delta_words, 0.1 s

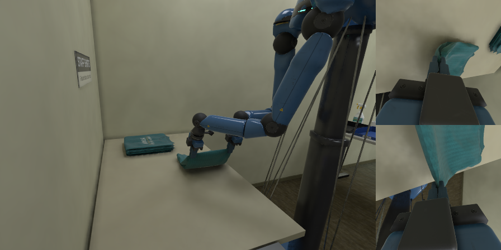R 252 436 1038, -12 94 32, -32 -34 89, 6. L 37 435 959, -12 94 32, -32 -34 89, 7. Base. Camera 571, 1 27 96, 100 -3 0

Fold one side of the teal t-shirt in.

R left 2 up 19 away 7 tipaway 0 close 2 L left 2 up 19 away 7 tipaway 0 close 3 B500500500
